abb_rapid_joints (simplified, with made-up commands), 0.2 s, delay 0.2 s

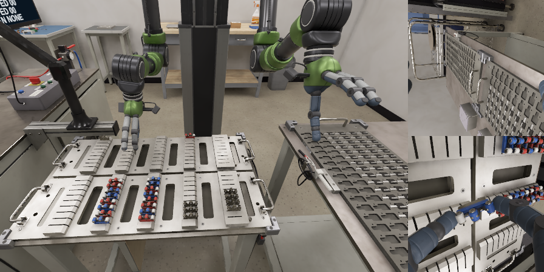R joints 5 -8 113 -6 -110 -10, 477 -265 99, 57 -4 -82, 82 10 56, 59, tips 0 -27 146, 12 25 150, -12 74 147. L joints 0 14 113 0 -105 0, 671 221 303, 88 0 -47, -47 0 -88, 126, tips 0 75 145, 12 -74 147, -12 -74 147. Torso joints 694. Base. Camera 987 -71 512, -79 6 -61, 6 100 2
T_ROB_R: MoveAbsJ [4.8,-7.8,113.1,-6.4,-109.7,-9.7], v10, fine, tool0;
T_ROB_R: g_MoveTo 59.3;
T_ROB_R: Set_thumb [0.0,-27.0,145.9];
T_ROB_R: Set_index [11.5,25.0,150.2];
T_ROB_R: Set_middle [-11.5,73.7,146.7];
T_ROB_L: MoveAbsJ [0.0,14.4,113.3,0.2,-105.5,0.2], v10, fine, tool0;
T_ROB_L: g_MoveTo 126.1;
T_ROB_L: Set_thumb [0.0,75.2,145.4];
T_ROB_L: Set_index [11.5,-74.0,146.6];
T_ROB_L: Set_middle [-11.5,-74.0,146.6];
Set_torso [693.6];
Set_base [0.0,0.0,0.0];

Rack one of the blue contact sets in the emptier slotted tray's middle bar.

T_ROB_R: MoveAbsJ [-0.3,-14.5,119.6,11.1,-108.5,42.0], v400, fine, tool0;
T_ROB_R: g_MoveTo 55.6;
T_ROB_R: Set_thumb [0.0,-24.8,145.6];
T_ROB_R: Set_index [11.5,21.3,149.6];
T_ROB_R: Set_middle [-11.5,73.6,146.8];
T_ROB_L: MoveAbsJ [0.0,14.4,113.2,0.2,-105.5,0.2], v10, fine, tool0;
T_ROB_L: Set_index [11.5,-74.1,146.5];
T_ROB_L: Set_middle [-11.5,-74.1,146.5];
Set_base [0.1,0.0,0.0];
